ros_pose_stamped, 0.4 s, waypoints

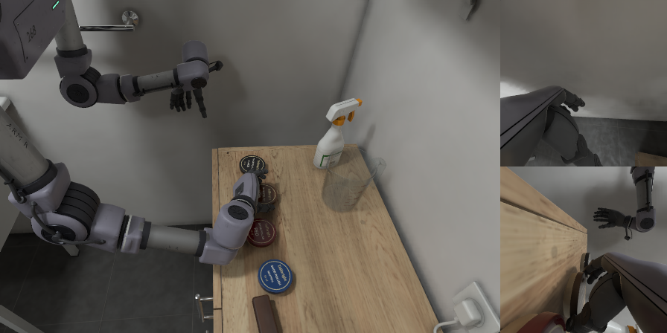R 499 -85 24, 71 37 -60, -38 92 12, 71, tips 15 5 125, 25 92 125, 5 89 125, -14 87 122, -36 86 110. L 306 280 38, 13 -25 -96, 57 -77 28, 96, tips 15 12 123, 26 -105 124, 5 -106 125, -16 -106 122, -40 -102 103. Camera 389 -617 712, 9 68 -73, 100 -9 4
right_pose: {position: {x: 0.4994, y: -0.0850, z: 0.0241}, orientation: {x: -0.146, y: 0.882, z: 0.138, w: 0.426}}
right_gripper: {position: 0.0705}
right_thumb: {thumb_x: 0.0149, thumb_y: 0.0051, thumb_z: 0.1251}
right_index: {index_x: 0.0246, index_y: 0.0922, index_z: 0.1255}
right_middle: {middle_x: 0.0050, middle_y: 0.0890, middle_z: 0.1254}
right_ring: {ring_x: -0.0143, ring_y: 0.0867, ring_z: 0.1217}
right_little: {little_x: -0.0362, little_y: 0.0859, little_z: 0.1098}
left_pose: {position: {x: 0.3057, y: 0.2795, z: 0.0384}, orientation: {x: 0.942, y: 0.304, z: 0.025, w: 0.142}}
left_gripper: {position: 0.0960}
left_thumb: {thumb_x: 0.0150, thumb_y: 0.0120, thumb_z: 0.1231}
left_index: {index_x: 0.0259, index_y: -0.1054, index_z: 0.1244}
left_middle: {middle_x: 0.0050, middle_y: -0.1062, middle_z: 0.1253}
left_ring: {ring_x: -0.0161, ring_y: -0.1063, ring_z: 0.1217}
left_little: {little_x: -0.0397, little_y: -0.1020, little_z: 0.1032}

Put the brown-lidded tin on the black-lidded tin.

right_pose: {position: {x: 0.4983, y: -0.0794, z: 0.0452}, orientation: {x: -0.142, y: 0.883, z: 0.135, w: 0.426}}
right_gripper: {position: 0.0560}
right_thumb: {thumb_x: 0.0160, thumb_y: 0.0163, thumb_z: 0.1252}
right_index: {index_x: 0.0236, index_y: 0.0792, index_z: 0.1254}
right_middle: {middle_x: 0.0050, middle_y: 0.0867, middle_z: 0.1254}
right_ring: {ring_x: -0.0143, ring_y: 0.0846, ring_z: 0.1217}
right_little: {little_x: -0.0361, little_y: 0.0857, little_z: 0.1099}
left_pose: {position: {x: 0.3058, y: 0.2795, z: 0.0383}, orientation: {x: 0.942, y: 0.304, z: 0.025, w: 0.142}}
